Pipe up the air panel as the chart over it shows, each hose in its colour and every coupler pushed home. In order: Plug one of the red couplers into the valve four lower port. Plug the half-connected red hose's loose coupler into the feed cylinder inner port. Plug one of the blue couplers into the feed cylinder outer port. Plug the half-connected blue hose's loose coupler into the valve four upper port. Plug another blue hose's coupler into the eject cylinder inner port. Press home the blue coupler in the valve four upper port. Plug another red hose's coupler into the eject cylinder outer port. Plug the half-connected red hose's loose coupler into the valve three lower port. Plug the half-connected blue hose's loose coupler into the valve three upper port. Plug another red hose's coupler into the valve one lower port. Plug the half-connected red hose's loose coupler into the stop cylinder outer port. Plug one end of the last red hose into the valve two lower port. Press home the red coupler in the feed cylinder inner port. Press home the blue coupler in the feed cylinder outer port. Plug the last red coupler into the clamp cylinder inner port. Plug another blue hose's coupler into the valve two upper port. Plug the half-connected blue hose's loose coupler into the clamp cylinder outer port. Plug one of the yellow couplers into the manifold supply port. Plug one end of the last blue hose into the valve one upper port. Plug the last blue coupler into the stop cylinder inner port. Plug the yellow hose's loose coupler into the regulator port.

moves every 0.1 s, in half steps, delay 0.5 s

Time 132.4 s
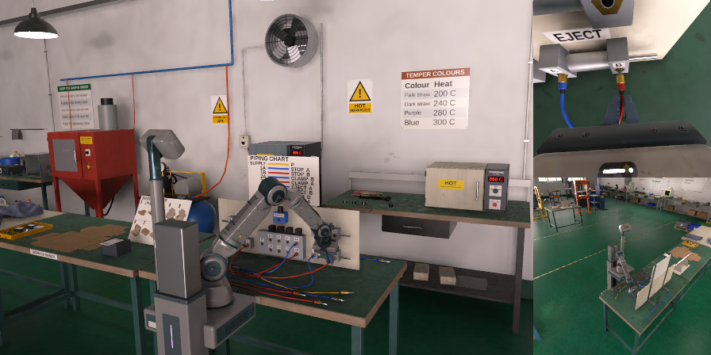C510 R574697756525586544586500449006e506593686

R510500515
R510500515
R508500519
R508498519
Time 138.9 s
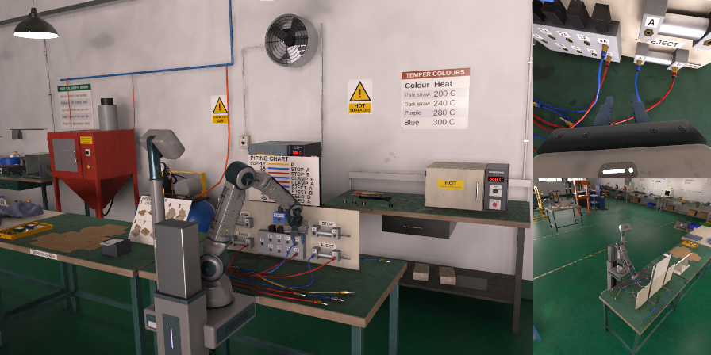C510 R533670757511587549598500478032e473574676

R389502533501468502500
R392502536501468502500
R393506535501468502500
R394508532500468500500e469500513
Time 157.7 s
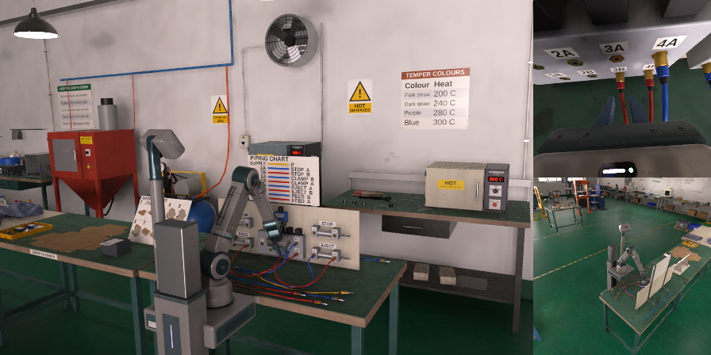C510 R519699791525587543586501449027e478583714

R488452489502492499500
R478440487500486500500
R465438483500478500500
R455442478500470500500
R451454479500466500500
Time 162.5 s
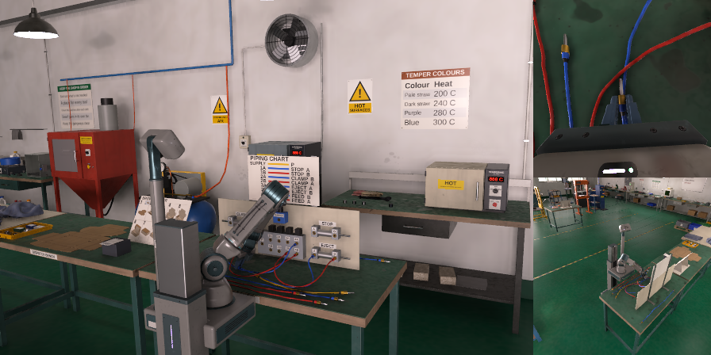C510 R460708780462587532566501575014e509599701

R536440480499518498500
R543436477496528498500
R543442477496534498500
R537450479496534498500
R538460483496534498500
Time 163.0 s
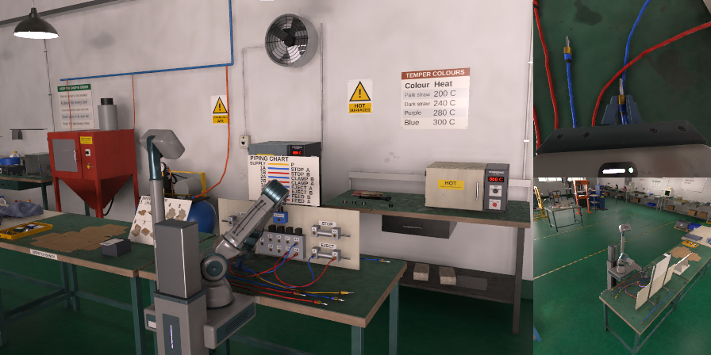C510 R462704779463587533568501573014e508597696

R540466485496534498500
R539472488497536497500
R538476489497536497500
R538480492499536498500
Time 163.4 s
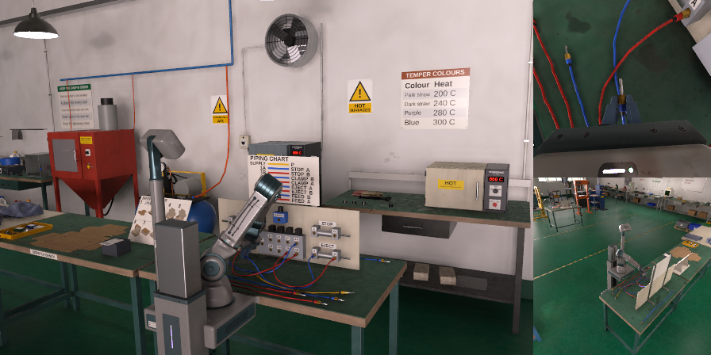C510 R470691774471588537580501560014e500588683

R542484494499536498500
R543488495499534498500
R541490499500534500500
R541494499500536500500
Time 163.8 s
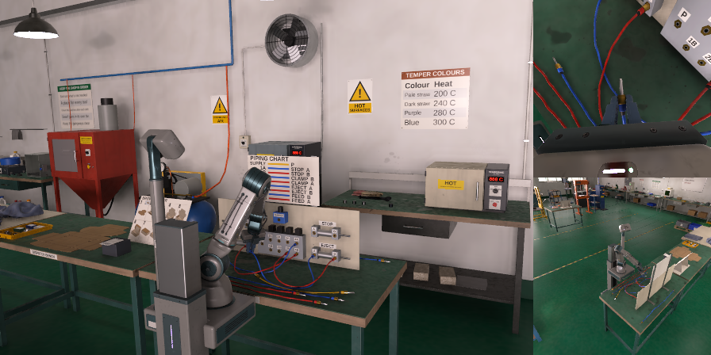C510 R478684771482589541593501538014e489581675

R543496501500536500500
R542496504499536498500
R545498504499536498500
R546500508500536500500
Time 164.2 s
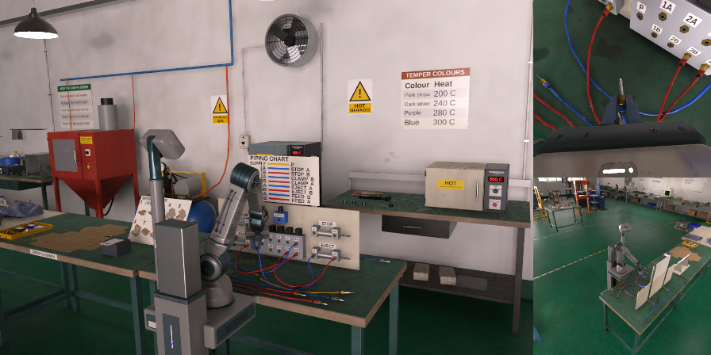C510 R486680770494590543599500513014e478576675

R550502515500534500500
R556506529497534500500e522510539
R556514542497532500500
R556518554500524500500
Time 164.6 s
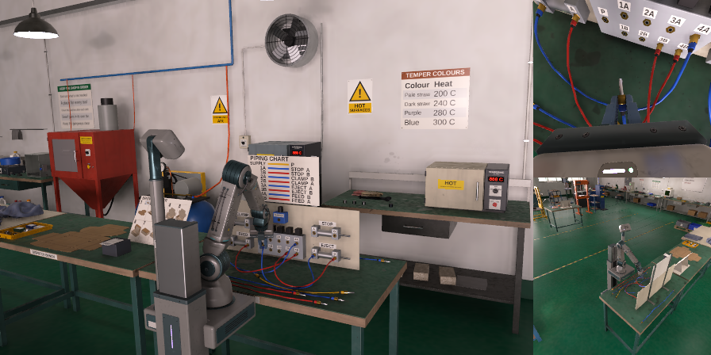C510 R495679770505590544599501487014e470573679

R550518560500516500500
R541514554499510498500
R529508546499506498500
R518502534500504500500
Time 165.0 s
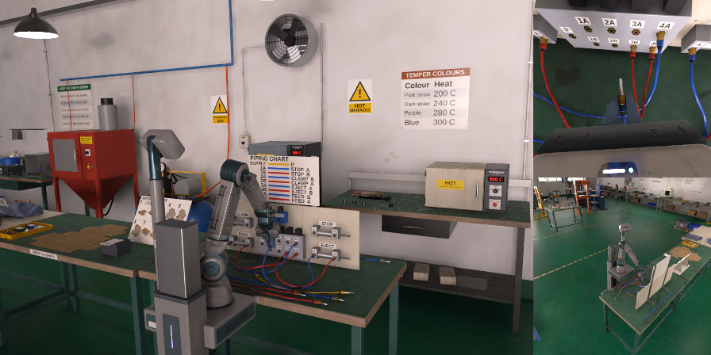C510 R505680773516590540593501463014e470573686

R514502522
R508502512
hold
hold
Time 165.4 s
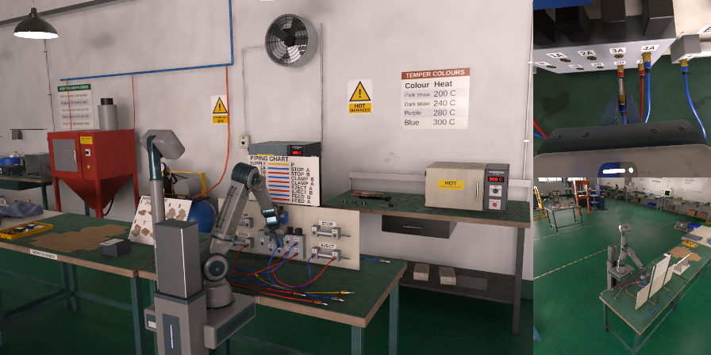C510 R516684785521591537587500450014e479579697

hold
R500500503503498500500
R501502507
R504502507
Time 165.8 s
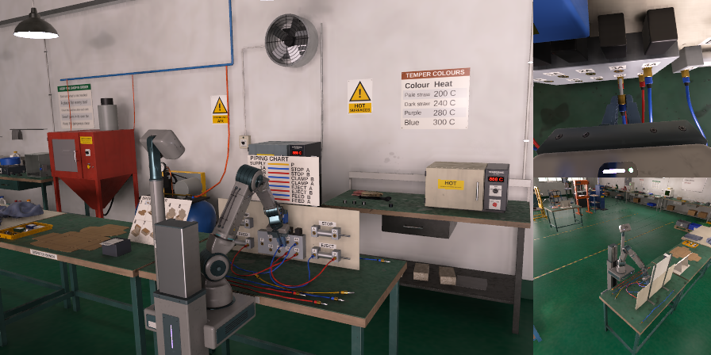C510 R519684790521591536586500449014e482581701

R506502508
R505500506
R505500506
R502500506
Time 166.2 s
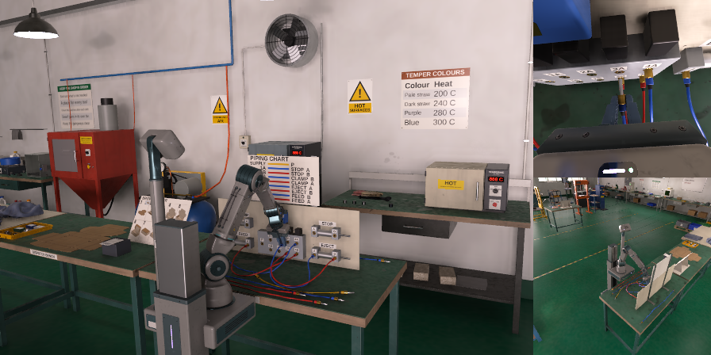C510 R519684791521590538586501450014e482581701

R504500505
R504498505
R504500505
R501500507
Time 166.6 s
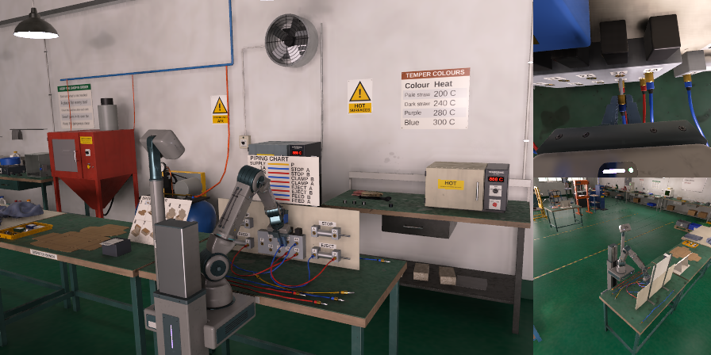C510 R520685792521590538586501450014e484582702

R502500509
R505500509
R504500507
R501498504
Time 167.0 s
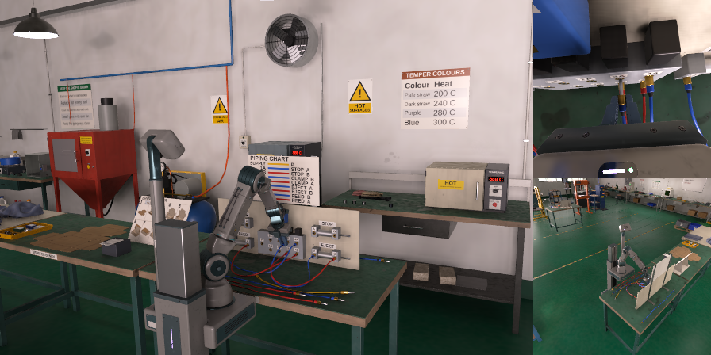C510 R521685793521590538586501450014e484583703

hold
hold
R501498504
R502498506
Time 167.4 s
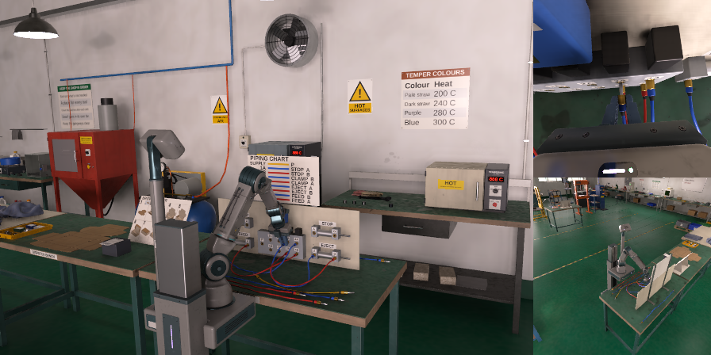C510 R521685795521590538586501450014e485583704

R504498507502498499500
R503498510
R505500512
R505500512
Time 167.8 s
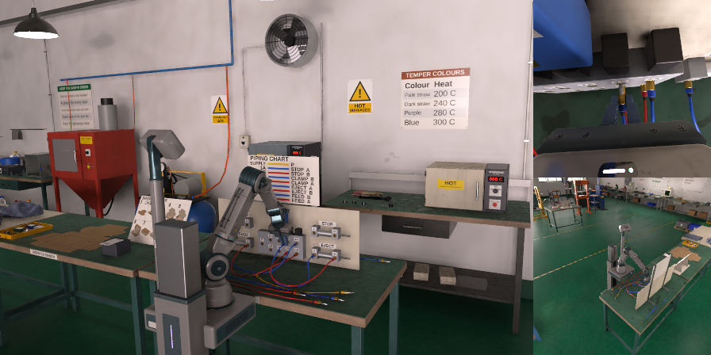C510 R521685795521590537586501449014e485584704

R505500512
R505500512
hold
hold
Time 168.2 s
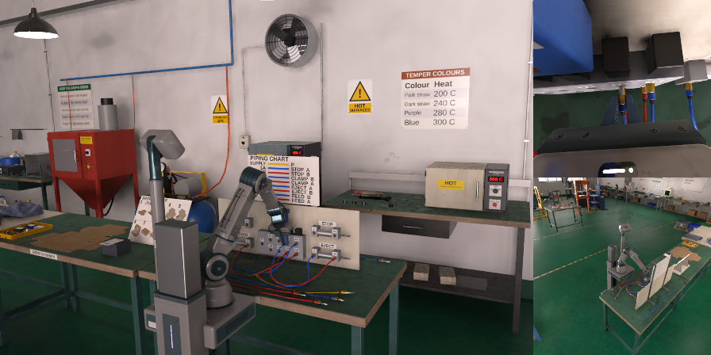C510 R522685796521590537587501450014e486584705

hold
R501502504503500500514
R498502501503500500510
hold
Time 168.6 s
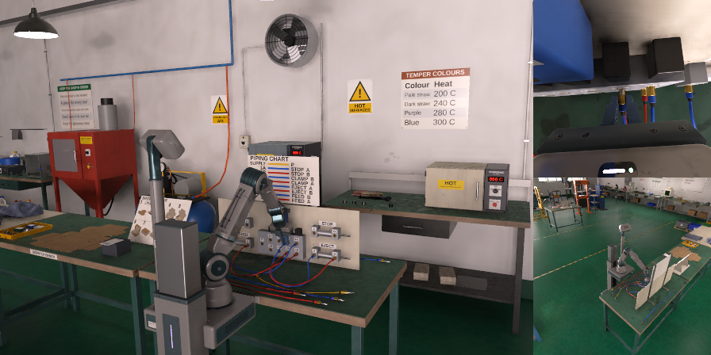C510 R523685797521590537586501450014e487585706

R502498496
hold
R502500499
hold
hold
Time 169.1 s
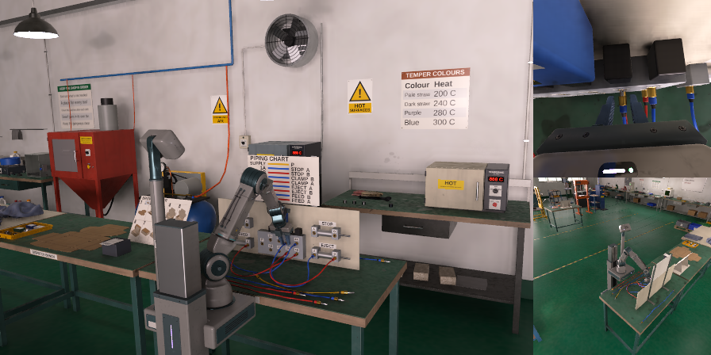C510 R523685798521590538586501450024e487585706

hold
R498500501
hold
hold
hold
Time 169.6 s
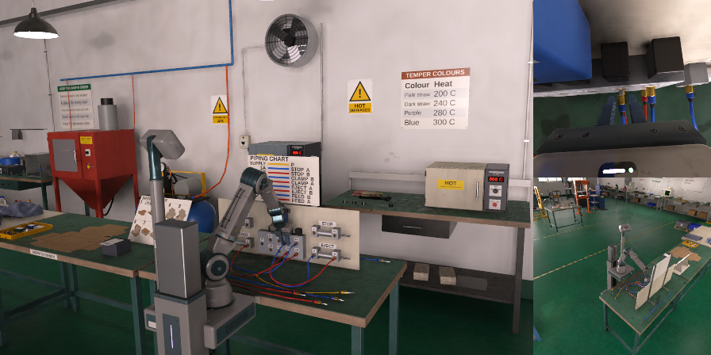C510 R523685797521590538586501450024e487585705

R491498486506500495503
R484498472511500491494
R478498461509500492500
R479500463504500499491
R485504473
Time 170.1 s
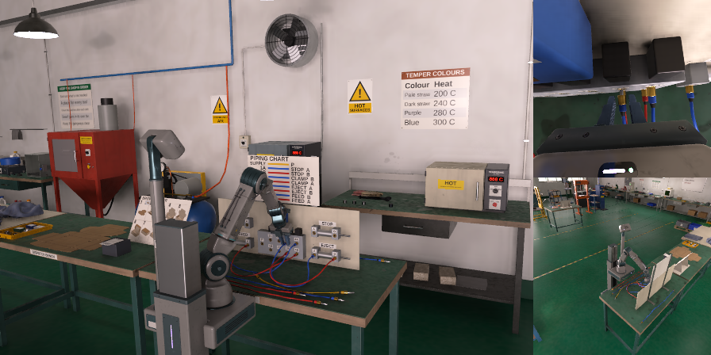C510 R523685798521590538586501450024e487585706

R491504484
R496502495
R500500500
R505500503
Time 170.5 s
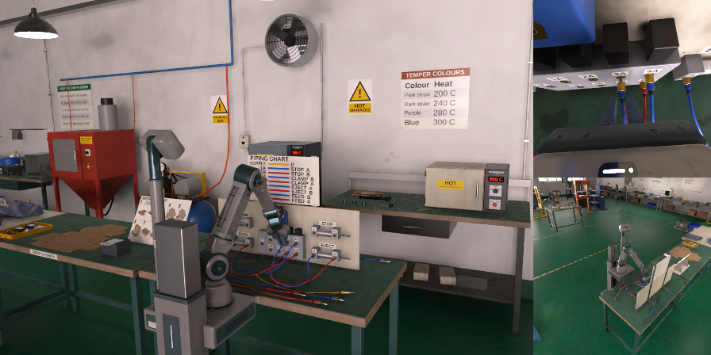C510 R519685792525587543586500450013e480581703

R506500508
R509500511
R509498514
R508500519
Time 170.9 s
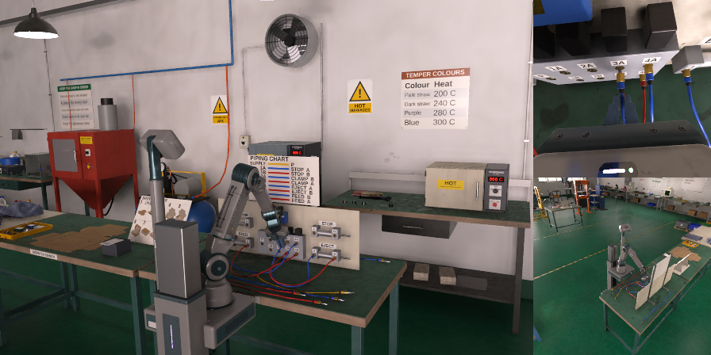C510 R518685789524587543587501450007e478579700

R511500522
R512500521
R511502517
R510500515
